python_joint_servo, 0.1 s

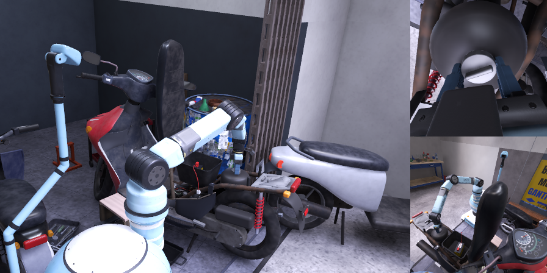R joints 5 71 26 66 -33 50 -107, 977 125 649, 0 0 -100, 72 69 0, 54. Camera -631 -955 1674, 70 59 -39, 66 -74 7
arm.servo_j([0.079, 1.233, 0.459, 1.154, -0.582, 0.875, -1.859])
arm.gripper.move(0.054)

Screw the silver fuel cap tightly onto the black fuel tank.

arm.servo_j([0.077, 1.234, 0.454, 1.156, -0.578, 0.872, -1.842])
arm.gripper.move(0.045)
